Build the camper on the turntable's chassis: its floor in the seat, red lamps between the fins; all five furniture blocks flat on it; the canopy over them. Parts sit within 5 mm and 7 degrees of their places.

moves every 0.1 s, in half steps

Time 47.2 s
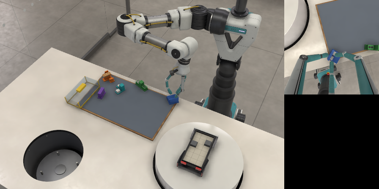C548 R534823541482597485472509596026t500481700i517510699m483510699e474755601

hold
hold
R502502500
R502510500
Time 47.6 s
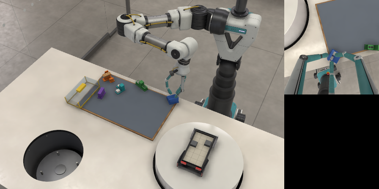C548 R533824541483597486472509596026t500481700i517510699m483510699e474755601

R500520500
R500526498
R500528500
R500526500t500503500i498499500m502498500
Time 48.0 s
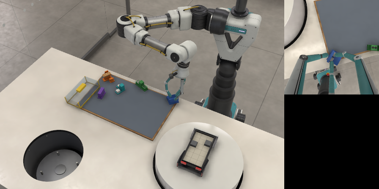C548 R533829540483598486472508596026t500481700i517510699m483510699e474758601

R502518500t500503499i497498499m503498499
R502512500t500507498i492495497m508495497
Rt500501500i499500500m501500500
Rt500503499i497498499m503498499
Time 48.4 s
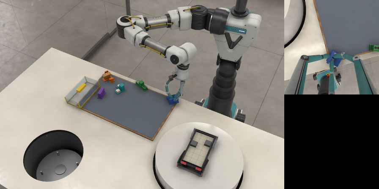C548 R533831540483597486472509596016t500485699i512507698m488507698e474759601

Rt500505499i495497499m505497499
Rm506496498
Rm505497499
Rt500504499i499498500m502497500
Rm501498500
Ri500498500m500498500
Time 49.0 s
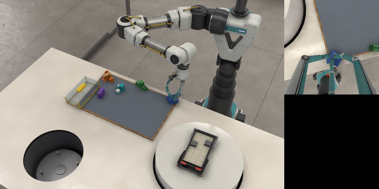C548 R533831540483597486472509596010t500487698i509506698m491506698e474759601

hold
Rm499497500
R504492501
R504484501t500503500i501498500
R504468501i499499500m501499500
R502456502
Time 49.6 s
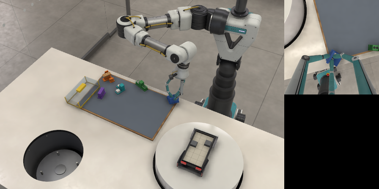C548 R533829540483598486472509596010t500487699i509506698m491506698e474758601

R502448500t500503499
R502448500t500504499i498497499m503497499
R504458499
R502470502
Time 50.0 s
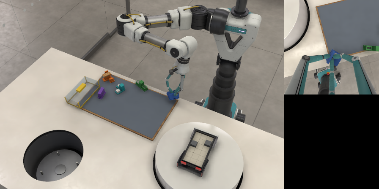C548 R533821540483597486472509596010t500488699i509507698m492506699e474755601

hold
hold
hold
R507494491498498500500
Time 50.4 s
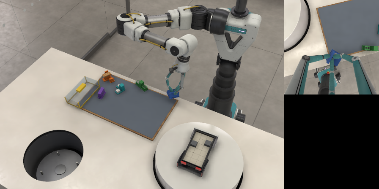C548 R533819540483597486472509596010t500488699i509507698m492506699e474754601

R511488478496494499500e500494500
R517478455491486497500e504488489
R522470434489480496500
R527462411485474496500
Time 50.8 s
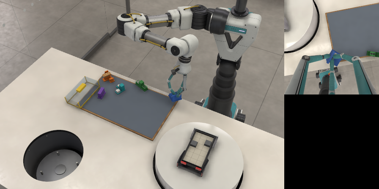C548 R536815531486597480464514592010t500488699i509507698m492506699e475752598

R532458394483470497500
R535458385486468498500
R536458383488468500500
R536464381490468504500t500504499i499496500m501497499
